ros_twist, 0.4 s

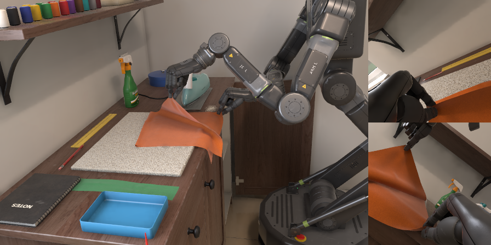R 399 186 816, 66 12 -74, 73 13 67, 0, tips 15 40 126, 18 52 126, 6 45 63, -10 43 56, -22 41 51. L 529 376 948, 31 14 -94, -85 -40 -34, 0, tips 13 -38 125, 17 -50 125, 6 -45 63, -10 -42 56, -22 -42 51. Camera 195 1443 1301, 25 -89 -38, -97 -24 -7

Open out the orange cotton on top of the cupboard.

right_twist: {linear: {x: 0.045, y: -0.005, z: 0.110}, angular: {x: -0.08, y: 0.29, z: 0.27}}
right_gripper: {position: 0.000}
right_thumb: {thumb_x: 0.000, thumb_y: 0.000, thumb_z: 0.000}
right_index: {index_x: 0.000, index_y: 0.000, index_z: 0.000}
right_middle: {middle_x: 0.000, middle_y: 0.000, middle_z: 0.000}
right_ring: {ring_x: 0.000, ring_y: 0.000, ring_z: 0.000}
right_little: {little_x: 0.000, little_y: 0.000, little_z: 0.000}
left_twist: {linear: {x: 0.005, y: 0.104, z: 0.065}, angular: {x: -0.03, y: 0.05, z: 0.02}}
left_gripper: {position: 0.000}
left_thumb: {thumb_x: 0.000, thumb_y: 0.000, thumb_z: 0.000}
left_index: {index_x: 0.000, index_y: 0.000, index_z: 0.000}
left_middle: {middle_x: 0.000, middle_y: 0.000, middle_z: 0.000}
left_ring: {ring_x: 0.000, ring_y: 0.000, ring_z: 0.000}
left_little: {little_x: 0.000, little_y: 0.000, little_z: 0.000}
